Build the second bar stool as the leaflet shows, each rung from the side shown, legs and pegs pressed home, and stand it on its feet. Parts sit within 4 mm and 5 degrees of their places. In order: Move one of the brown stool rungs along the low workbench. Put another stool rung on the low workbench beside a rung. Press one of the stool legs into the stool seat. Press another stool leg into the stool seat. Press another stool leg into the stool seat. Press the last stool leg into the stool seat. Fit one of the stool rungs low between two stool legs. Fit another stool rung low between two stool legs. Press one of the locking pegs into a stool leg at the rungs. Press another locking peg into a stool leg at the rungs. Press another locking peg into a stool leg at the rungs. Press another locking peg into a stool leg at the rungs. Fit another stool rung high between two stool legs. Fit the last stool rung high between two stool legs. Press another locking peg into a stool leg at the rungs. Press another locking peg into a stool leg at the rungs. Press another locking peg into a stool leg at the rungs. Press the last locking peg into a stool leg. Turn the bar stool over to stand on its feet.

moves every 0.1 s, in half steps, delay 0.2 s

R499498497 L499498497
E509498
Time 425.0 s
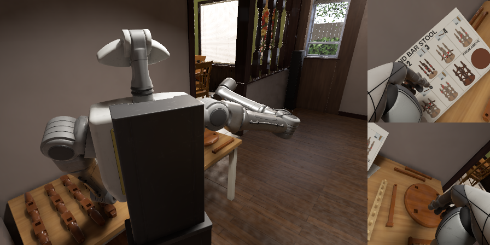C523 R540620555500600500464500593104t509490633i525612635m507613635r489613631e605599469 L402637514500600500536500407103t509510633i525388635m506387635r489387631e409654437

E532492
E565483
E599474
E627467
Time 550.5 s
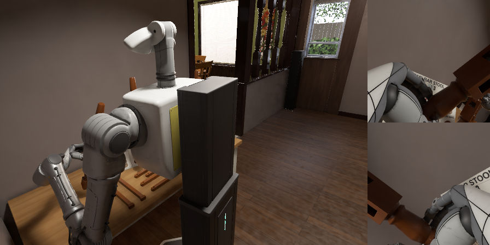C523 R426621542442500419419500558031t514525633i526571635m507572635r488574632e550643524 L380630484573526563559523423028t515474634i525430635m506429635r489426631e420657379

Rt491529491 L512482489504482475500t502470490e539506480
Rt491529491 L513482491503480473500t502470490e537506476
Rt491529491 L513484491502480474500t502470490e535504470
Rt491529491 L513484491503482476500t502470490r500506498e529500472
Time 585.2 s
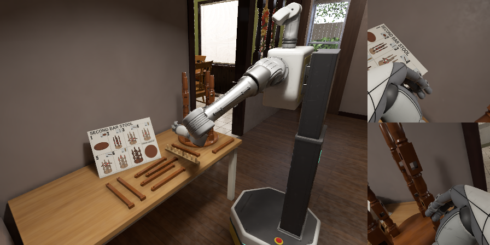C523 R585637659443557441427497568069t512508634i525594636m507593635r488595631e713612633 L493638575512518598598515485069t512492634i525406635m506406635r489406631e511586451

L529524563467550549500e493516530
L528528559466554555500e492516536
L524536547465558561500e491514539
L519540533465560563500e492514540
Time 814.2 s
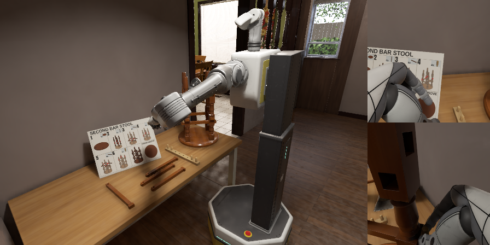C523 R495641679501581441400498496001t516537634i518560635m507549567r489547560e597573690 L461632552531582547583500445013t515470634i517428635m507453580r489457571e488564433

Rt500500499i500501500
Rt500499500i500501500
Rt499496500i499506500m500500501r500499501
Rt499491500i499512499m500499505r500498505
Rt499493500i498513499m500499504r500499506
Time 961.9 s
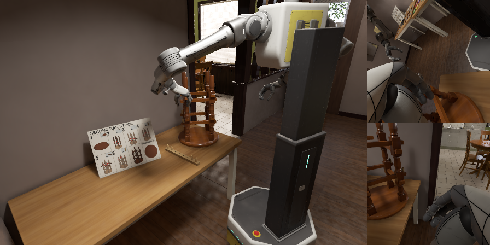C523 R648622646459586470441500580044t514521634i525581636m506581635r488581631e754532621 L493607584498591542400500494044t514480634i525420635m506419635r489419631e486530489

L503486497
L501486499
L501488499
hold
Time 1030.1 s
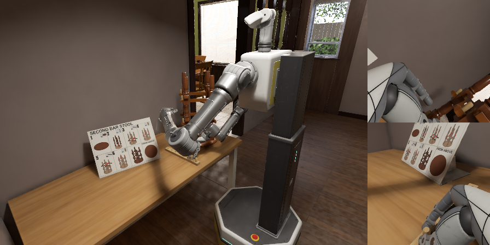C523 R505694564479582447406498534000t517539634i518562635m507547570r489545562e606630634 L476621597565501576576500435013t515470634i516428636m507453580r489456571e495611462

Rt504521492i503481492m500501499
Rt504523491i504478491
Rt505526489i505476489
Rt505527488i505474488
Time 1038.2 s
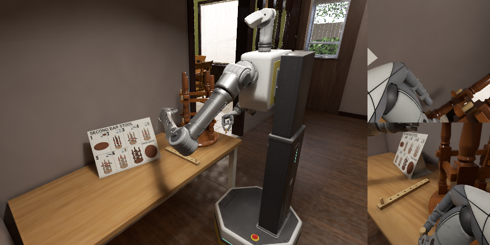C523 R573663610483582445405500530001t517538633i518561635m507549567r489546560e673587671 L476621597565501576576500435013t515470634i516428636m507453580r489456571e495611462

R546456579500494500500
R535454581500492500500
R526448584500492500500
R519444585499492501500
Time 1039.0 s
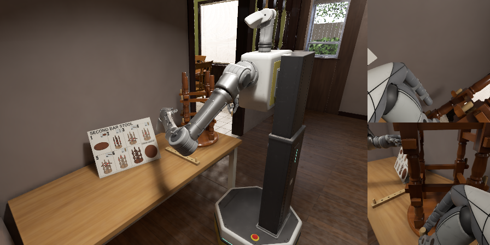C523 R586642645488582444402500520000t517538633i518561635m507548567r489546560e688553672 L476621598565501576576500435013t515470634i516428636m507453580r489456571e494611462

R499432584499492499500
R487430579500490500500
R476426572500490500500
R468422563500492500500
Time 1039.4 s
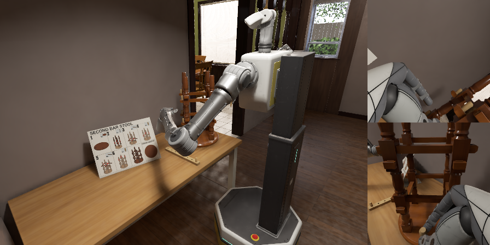C523 R586628662492582443401500514000t517538633i518561635m507548567r489546560e686543673 L476621598565501576576500435013t515470634i516428636m507453580r489456571e494611462

R462420557500492500500
R456422553500490500500
R449424548500490500500
R443424548500492500500
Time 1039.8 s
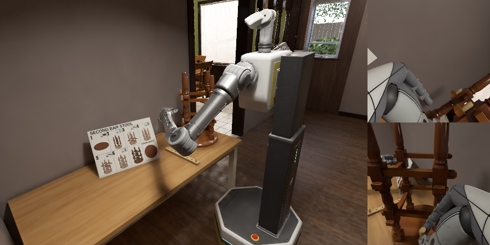C523 R578612675496582443400500507000t517538633i518561635m507549567r489546560e680541676 L476621598565501576576500435013t515470634i516428636m507453580r489456571e494611462

R441424545500492500500
R435432539500492500500
R427444532499492499500
R416458523499494499500
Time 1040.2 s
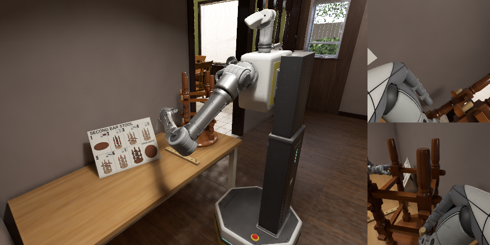C523 R564595686499581442400500500000t517538633i518561635m507549567r489546560e668541681 L476621598565501576576500435013t515470634i516428636m507453580r489456571e494611462

R404470513497494500500
R408480501
R421486492500498500500
R452496481500498500500
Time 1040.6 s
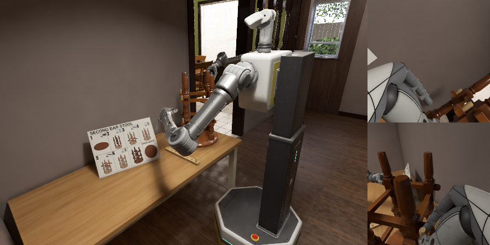C523 R545590689503580440400501497000t517538633i518561635m507549567r489546560e649545687 L476621598565501576576500435013t515470634i516428636m507453580r489456571e494611462

R483506472
R502508475
R505504488
Rt506526489i504474488
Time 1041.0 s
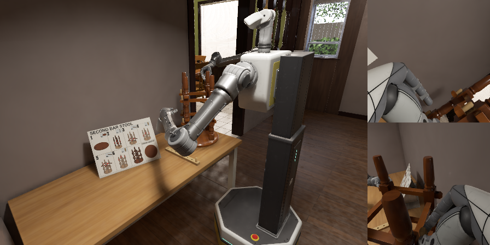C523 R541591685503580440400501495000t517538633i518561635m507549567r489546560e645546687 L476621597565501576576500435013t515470634i516428636m507453580r489456571e494611461

Rt506526489
Rt506526489
Rt507526490
Rt507525490
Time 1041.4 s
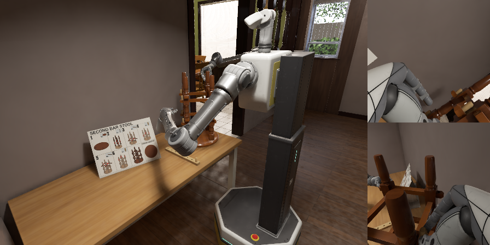C523 R541591684503580440400501496000t517538633i518561635m507548567r489546560e645546687 L476621598565501576576500435013t515470634i516428636m507453580r489456571e494611462

R502498496t507525490
Rt507525490
Rt507525490
R503498497t507525490
Rt507525490
R503500497t507525490
R502502493t507525490
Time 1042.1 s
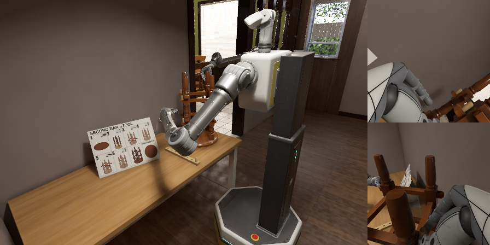C523 R541591684503580440400501496000t517538633i518561635m507548567r489546560e645546687 L476621598565501576576500435013t515470634i516428636m507453580r489456571e494611462

R502506490499500499500t507525490
R502506487t507525490
R502506490499500499500t507525490
R502502496t507525490
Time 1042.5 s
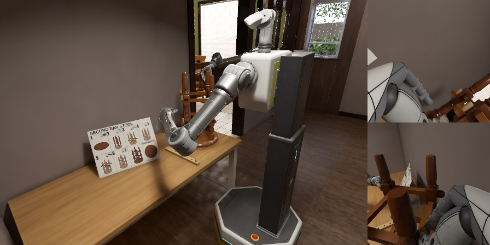C523 R542592683504580440400501496000t517538633i518561635m507548567r489546560e645546687 L476621598565501576576500435013t515470634i516428636m507453580r489456571e494611462

R503502500t507525490
R501504499t507525490
R503506497t507525490
R501506499t507525490
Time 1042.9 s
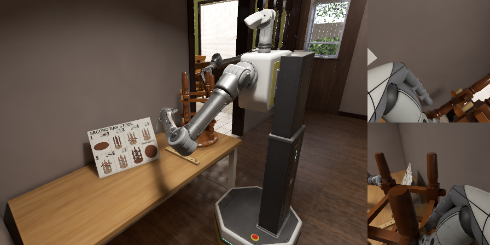C523 R542593683504580439400502496000t517538633i518561635m507548567r489546560e645547687 L476621598565501576576500435013t515470634i516428636m507453580r489456571e494611462

R501506499t507525490
R502506496t507525490
R503510497t507525490
R501498499t507525490
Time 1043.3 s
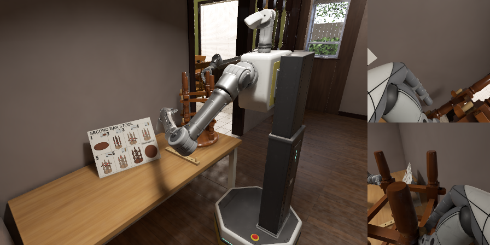C523 R542594683504579439400501496000t517538633i518561635m507548567r489546560e645547687 L476621597565501576576500435013t515470634i516428636m507453580r489456571e494611462

Rt507525490
Rt507525490
Rt507525490
Rt507525490
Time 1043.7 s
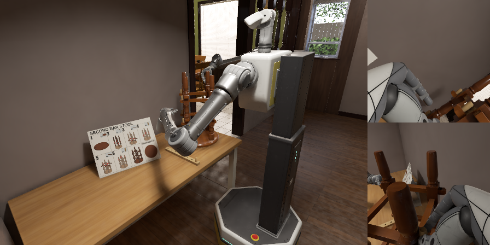C523 R542594683504579439400502496000t517538633i518561635m507548567r489546560e645547687 L476621598565501576576500435013t515470634i516428636m507453580r489456571e494611462

Rt507525490
Rt507526489i505473487
R503502497t507526489
R503504497t507526489
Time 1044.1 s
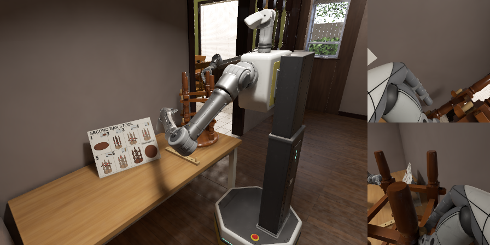C523 R542594683504580440400502496000t517538633i518561635m507548567r489546560e645547687 L476621598565501576576500435013t515470634i516428636m507453580r489456571e494611462

Rt507526489
Rt507526489
Rt507526489
Rt507526489
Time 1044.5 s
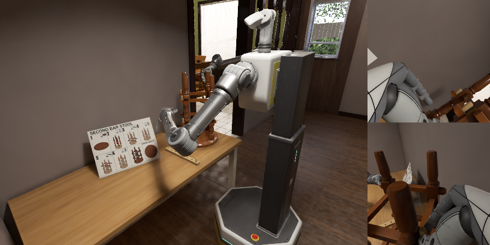C523 R542594682504580439400501496000t517539633i517561635m507548567r489546560e645547687 L476621597565501576576500435013t515470634i516428636m507453580r489456571e494611462

R501500499t507526489
Rt507526489
R504500496t507526489
R506498495t507526489
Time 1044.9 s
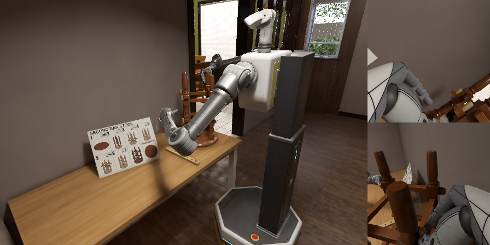C523 R542594683504580439400501496000t517539633i517561635m507548567r489546560e645547687 L476621598565501576576500435013t515470634i516428636m507453580r489456571e494611462

R504500496t507526489
R500502497t507526489
R499504499t507526489
R501504499t507526489
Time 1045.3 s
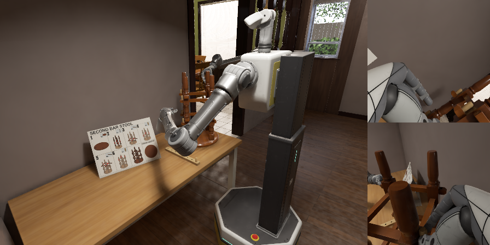C523 R542594682504580439400501496000t517539633i517561635m507548567r489546560e646547687 L476621598565501576576500435013t515470634i516428636m507453580r489456571e494611462

R503504497t507526489
Rt507526489
R499500496t507526489
R499502496t507526489
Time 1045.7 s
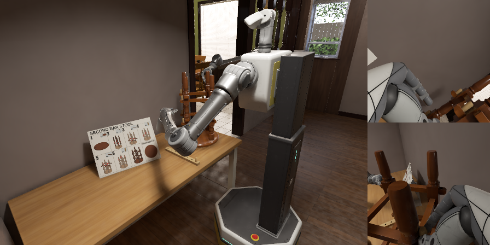C523 R542594682504580439400501496000t517539633i517561635m507548567r489546560e646547687 L476621597565501576576500435013t515470634i516428636m507453580r489456571e494611462

R499500496t507526489
R499498499t507526489
R499500499t507526489
R499498499t507526489
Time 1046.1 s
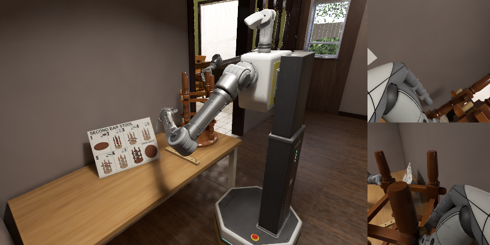C523 R542594682504580439400502496000t517539633i517561635m507548567r489546560e645547687 L476621598565501576576500435013t515470634i516428636m507453580r489456571e494611462

R500496500t507526489
R503500500t507526489
R503502500t507526489
R503504497t507526489
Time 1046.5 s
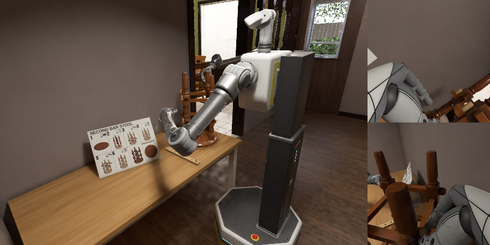C523 R541594683504580440400502496000t517539633i517561635m507548567r489546560e645547687 L476621598565501576576500435013t515470634i516428636m507453580r489456571e494611462

R501506499t507526489
R501506499t507526489
R501504499t507526489
R503504497t507526489
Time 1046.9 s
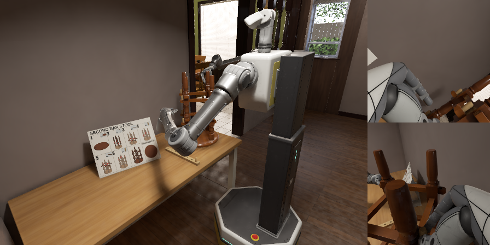C523 R541595683504579439400501496000t517539633i517561635m507548567r489546560e645548687 L476621597565501576576500435013t515470634i516428636m507453580r489456571e494611461

R503506497t507526489
R501506499499500501500t507526489
R501506499t507526489
hold
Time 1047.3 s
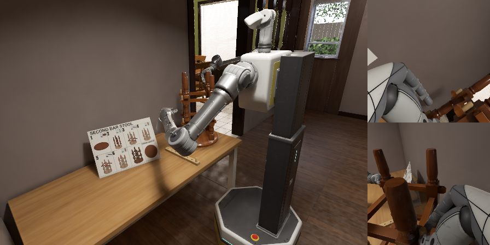C523 R541596683503579439400501496000t517539633i517561635m507548567r489546560e645548687 L476621597565501576576500435013t515470634i516428636m507453580r489456571e494611462

R501506499
R501508499
hold
R503508497
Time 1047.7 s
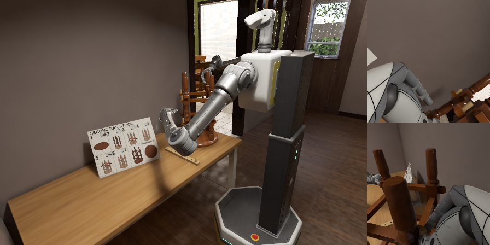C523 R541597683503579439400501496000t517539633i517561635m507548567r489546560e645549687 L476621597565501576576500435013t515470634i516428636m507453580r489456571e494611462

R503510497
R501510499499500499500
hold
R501508499
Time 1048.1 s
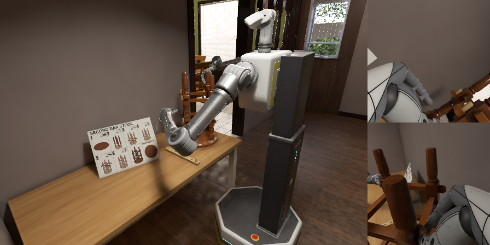C523 R541597683503579438400501496000t517539633i517561635m507548567r489546560e645550687 L476621597565501576576500435013t515470634i516428636m507453580r489456571e494611462

hold
R503508497
R503508497499500501500
hold
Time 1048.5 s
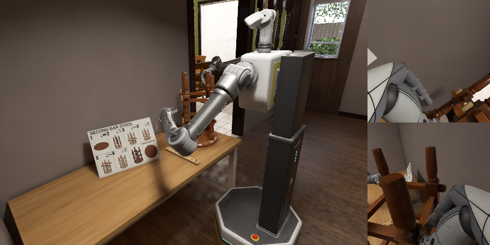C523 R541598683503578438400501496000t517539633i517561635m507548567r489546560e644550687 L476621597565501576576500435013t515470634i516428636m507453580r489456571e494611462

R501510499499500499500
R501498499500500500500
R501498499
hold
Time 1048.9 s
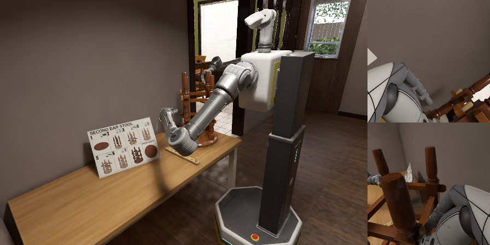C523 R541598683503578437400500496000t517539633i517561635m507548567r489546560e644550687 L476621597565501576576500435013t515470634i516428636m507453580r489456571e494611462

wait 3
R501498499
R501494499
hold
R503492497
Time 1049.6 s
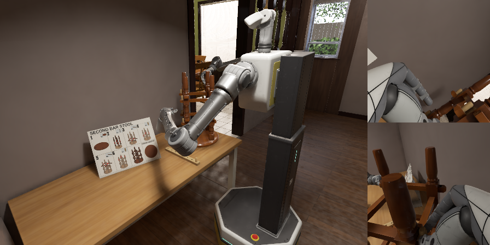C523 R541598683503578437400500496000t517539633i517561635m507548567r489546560e645550687 L476621598565501576576500435013t515470634i516428636m507453580r489456571e494611462

hold
R501492499
R501498499
hold
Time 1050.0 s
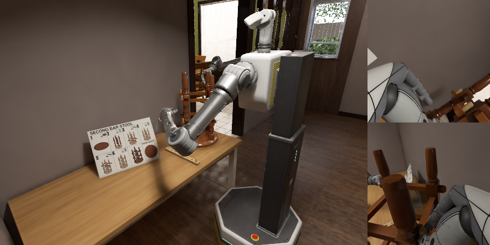C523 R541597683503578438400500496000t517538633i517561635m507548567r489546560e645550687 L476621598565501576576500435013t515470634i516428636m507453580r489456571e494611461

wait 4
Rt504515495i503484494
Rt500501500i500498500
Rt500499500i500501500
hold
Rt500500499i500500499
Rt500499499i500500499
Rt499496500i499504500
Rt499492500i499509499m500499505r500498505
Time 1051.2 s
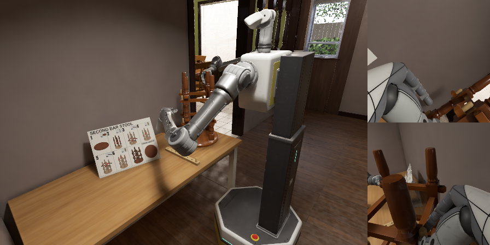C523 R542597683503578437400500496004t516536633i517563635m507548567r489546560e645550687 L476621598565501576576500435013t515470634i516428636m507453580r489456571e494611462

Rt499494501i499509500r500499506
Ri499505500m500499509r500499507
Rt500500501m500500505r500499506
Ri500499500m499501504
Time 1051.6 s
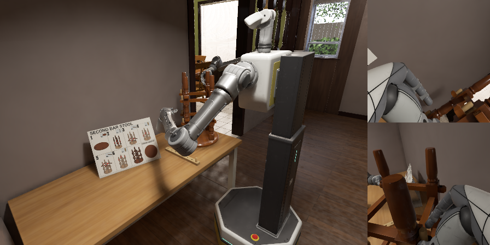C523 R542597683503578437400500496015t515529634i516573635m507547575r489544567e645550687 L476621598565501576576500435013t515470634i516428636m507453580r489456571e494611462

R500498500m499500502r500499503
R500496506m500500502
R501492513m500500502
R500484521m500500502
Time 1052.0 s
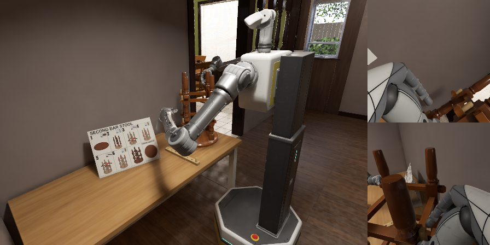C523 R541597683503578437400500496014t515530634i516572635m507547577r489543571e645550687 L476621598565501576576500435013t515470634i516428636m507453580r489456571e494611462

R505476527m500500502
R524472530503502500500m500500502
R550478520506502500500
R579492499506504500500
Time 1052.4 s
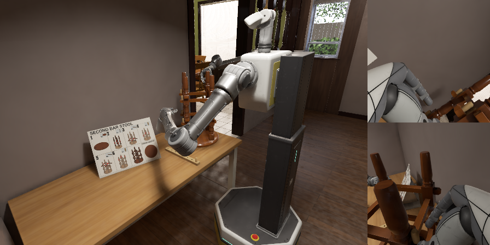C523 R543593689503578438400500496013t515530634i516572635m507547579r489543571e644548687 L476621598565501576576500435013t515470634i516428636m507453580r489456571e494611462

R595508480506504500500
R597520471506506500500
R590534466506506500500
R576550462503506500500
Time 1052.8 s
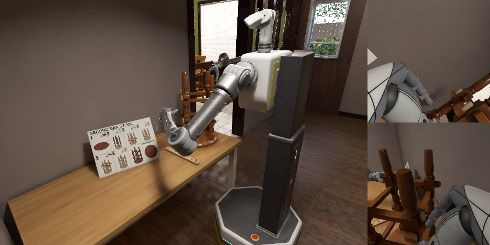C523 R560594687500581442400500500013t515530634i516572635m507547580r489543571e663543683 L476621597565501576576500435013t515470634i516428636m507453580r489456571e494611461

R564562457500506500500
R557568453499508499500
R553568448500508500500
R550566445500508500500
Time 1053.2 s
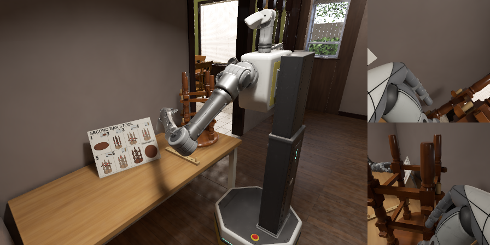C523 R576609678497582443400500506013t515530634i516572635m507547580r489543571e677542678 L476621598565501576576500435013t515470634i516428636m507453580r489456571e494611462

R547566445500508500500
R542570447500510500500
R535572443500508500500
R527570434500508500500
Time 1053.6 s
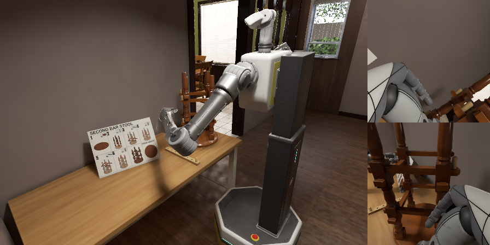C523 R585623667493582443401500512013t515530634i516572635m507547580r489543571e685542673 L476621598565501576576500435013t515470634i516428636m507453580r489456571e494611462

R519566425500508500500
R509564420500508500500
R499562418500508500500
R494556417500508500500
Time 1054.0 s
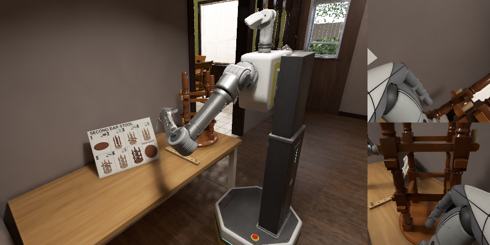C523 R587636653490582443401500517013t515530634i516572635m507547580r489543571e688548672 L476621598565501576576500435013t515470634i516428636m507453580r489456571e494611462

R491552417500508500500
R488552417500508500500
R484550418501508501500
R480550417501508501500
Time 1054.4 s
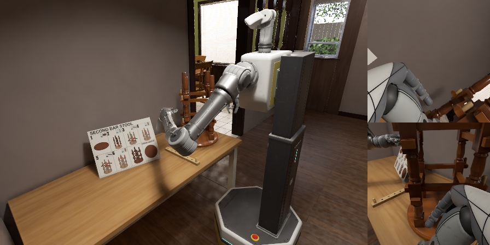C523 R585648637487582444403500523013t515530634i516572635m507547580r489543571e687560672 L476621598565501576576500435013t515470634i516428636m507453580r489456571e494611462

R473548415500506500500
R467546412501506499500
R460542415501506499500
R451536420500506500500
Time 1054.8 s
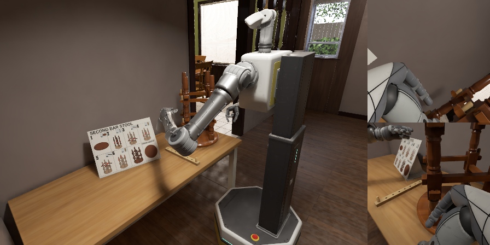C523 R578659617484582445404500528013t515530634i516572635m507547580r489543571e680576672 L476621598565501576576500435013t515470634i516428636m507453580r489456571e494611462

R442532426500506500500
R439530428e420580494
R438528430503504500500e416578489
R435524429501504501500e415576482
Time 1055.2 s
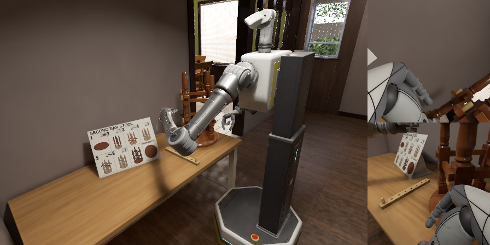C523 R568666603483582445405501531013t515530634i516572635m507547580r489543571e666593672 L476621598565501576576500435013t515470634i516428636m507453580r489456571e494611462

R432522429500504500500e412572476
R429518432e408564472
R426516435501502501500e407558467
R424514439
